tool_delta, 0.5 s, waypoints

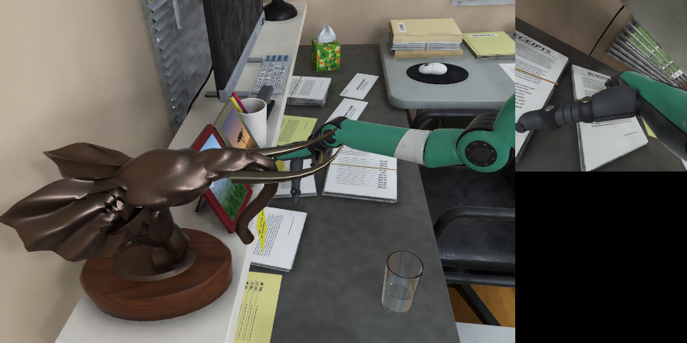R 29 813 1001, -10 99 11, -84 -15 53, 119, tips 123 -22 104, 33 154 141, 6 158 147. Camera 844, -5 61 79, 100 8 0

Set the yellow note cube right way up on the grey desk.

R498488498501500500500t509504489i500496503m499499502
